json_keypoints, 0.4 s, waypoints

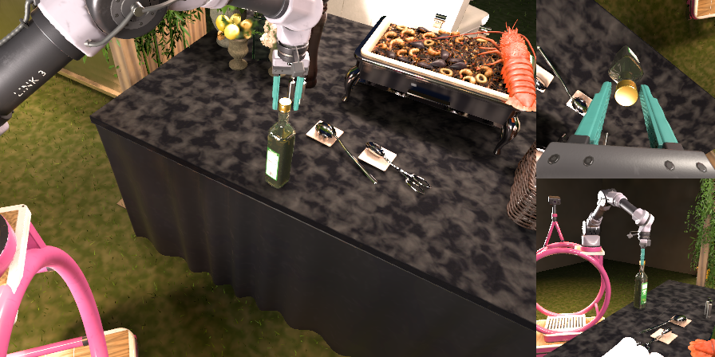R 474 -782 287, 0 0 -100, 25 97 0, 41. Camera -274 -489 890, 63 -22 -74, -27 -96 6
{"arm": {"points": [474.0, -782.6, 406.9, 466.4, -811.5, 286.8, 481.8, -753.0, 287.0]}}

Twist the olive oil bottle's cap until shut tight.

{"arm": {"points": [474.2, -782.9, 395.9, 466.7, -811.8, 275.8, 482.1, -753.3, 276.0]}}
